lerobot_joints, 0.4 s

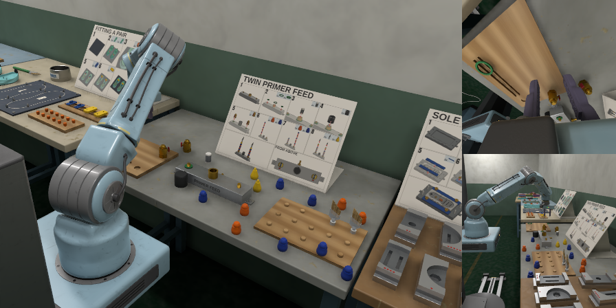R joints -13 55 44 77 -61 75 -31, 559 358 114, 0 0 -100, 95 -31 0, 36. Torso joints 506. Base. Camera -342 -562 662, 76 45 -47, 54 -84 7
{"j1.pos": -12.6, "j2.pos": 55.4, "j3.pos": 44.0, "j4.pos": 77.0, "j5.pos": -60.6, "j6.pos": 75.0, "j7.pos": -31.2, "grip.pos": 50, "t1.pos": 505.5, "forward.pos": 0.0, "left.pos": 0.0, "turn_left.pos": 0.0}

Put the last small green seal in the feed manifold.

{"j1.pos": -24.6, "j2.pos": 63.0, "j3.pos": 39.4, "j4.pos": 54.9, "j5.pos": -61.3, "j6.pos": 86.0, "j7.pos": -34.2, "grip.pos": 50, "t1.pos": 505.5, "forward.pos": 0.0, "left.pos": 0.0, "turn_left.pos": 0.0}
